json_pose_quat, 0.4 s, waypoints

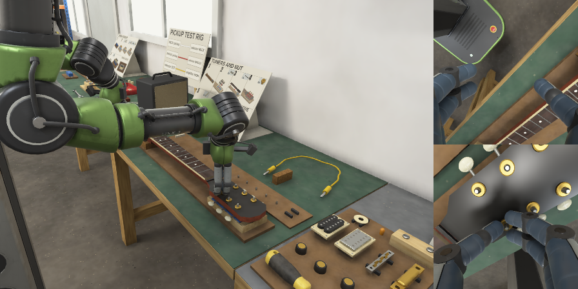R 384 -145 73, 0 0 -100, -44 -90 0, 2, tips 0 -11 145, 12 8 146, -12 7 146. L 222 187 150, 1 0 -100, 79 62 0, 65, tips 0 42 145, 12 -41 147, -12 -41 147. Base. Camera 13 -708 505, 49 77 -42, 85 -53 2
{"right": {"position": [0.384, -0.145, 0.073], "rotation": [0.001, -0.974, 0.229, -0.001], "gripper": 0.002, "thumb": [0.000, -0.011, 0.145], "index": [0.012, 0.008, 0.146], "middle": [-0.012, 0.007, 0.146]}, "left": {"position": [0.222, 0.187, 0.150], "rotation": [0.004, 0.437, 0.900, 0.000], "gripper": 0.065, "thumb": [0.000, 0.042, 0.145], "index": [0.012, -0.041, 0.147], "middle": [-0.012, -0.041, 0.147]}, "base": [0.000, 0.000, 0.000]}

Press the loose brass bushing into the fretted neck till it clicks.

{"right": {"position": [0.384, -0.145, 0.072], "rotation": [0.000, -0.974, 0.228, 0.001], "gripper": 0.000, "thumb": [0.000, -0.004, 0.142], "index": [0.012, 0.005, 0.145], "middle": [-0.012, 0.006, 0.145]}, "left": {"position": [0.223, 0.187, 0.150], "rotation": [0.003, 0.437, 0.900, 0.000], "gripper": 0.066}}
